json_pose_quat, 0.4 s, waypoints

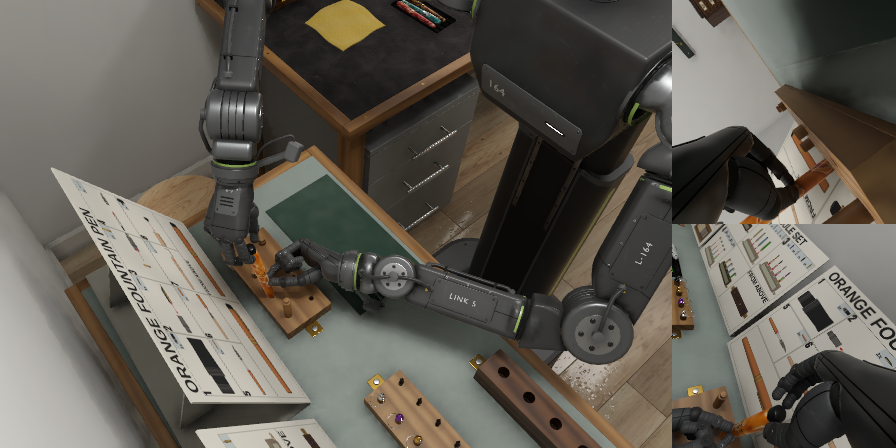R 580 -113 172, -13 4 -99, 82 57 -8, 21, tips 12 23 104, 20 56 105, 5 56 104, -8 34 51, -18 33 46. L 556 -103 69, 96 -25 -15, 26 97 0, 0, tips 13 -35 103, 14 -47 105, 5 -37 58, -8 -34 52, -18 -34 47. Base. Camera 791 344 917, -37 -45 -81, -78 63 0
{"right": {"position": [0.580, -0.113, 0.172], "rotation": [0.067, -0.466, -0.882, 0.013], "gripper": 0.021, "thumb": [0.012, 0.023, 0.104], "index": [0.020, 0.056, 0.105], "middle": [0.005, 0.056, 0.104], "ring": [-0.008, 0.034, 0.051], "little": [-0.018, 0.033, 0.046]}, "left": {"position": [0.556, -0.103, 0.069], "rotation": [0.648, 0.098, 0.750, -0.085], "gripper": 0.000, "thumb": [0.013, -0.035, 0.103], "index": [0.014, -0.047, 0.105], "middle": [0.005, -0.037, 0.058], "ring": [-0.008, -0.034, 0.052], "little": [-0.018, -0.034, 0.047]}, "base": [0.000, 0.000, 0.000]}

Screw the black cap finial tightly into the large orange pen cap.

{"right": {"position": [0.582, -0.114, 0.173], "rotation": [0.056, -0.041, -0.997, -0.028], "gripper": 0.009, "thumb": [0.013, 0.030, 0.104], "index": [0.019, 0.049, 0.105], "middle": [0.005, 0.051, 0.105], "ring": [-0.008, 0.034, 0.056], "little": [-0.018, 0.032, 0.051]}, "left": {"position": [0.560, -0.102, 0.069], "rotation": [0.648, 0.097, 0.751, -0.084], "thumb": [0.014, -0.039, 0.102], "index": [0.014, -0.041, 0.103]}}
